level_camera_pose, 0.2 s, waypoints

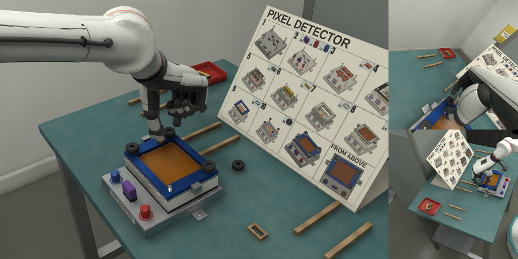R -63 515 716, -1 100 1, 50 0 87, 24, tips 21 35 177, 22 99 178, 9 62 105, -14 57 94, -30 55 85. Base. Camera 611, -1 59 81, 100 2 0
R484629429499600501550500587024t500500500i500500500m500500500r500500500l500500500 B500500500

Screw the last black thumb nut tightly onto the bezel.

R484625429499600501550500587024i500500499
